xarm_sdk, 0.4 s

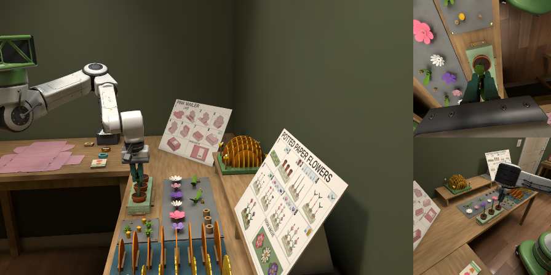R 529 -348 911, 15 6 -99, -41 91 0, 15. Base. Camera -579 -1016 1445, 90 32 -29, 33 -94 -1
arm.set_servo_cartesian([528.9, -347.8, 910.9, -180.0, 9.2, -155.9])
arm.set_gripper_position(132)
base.move(0.0, 0.0, 0.0)

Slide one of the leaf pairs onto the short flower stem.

arm.set_servo_cartesian([533.1, -345.9, 885.1, -180.3, 0.2, -155.8])
arm.set_gripper_position(117)
base.move(-0.2, 0.0, 0.0)
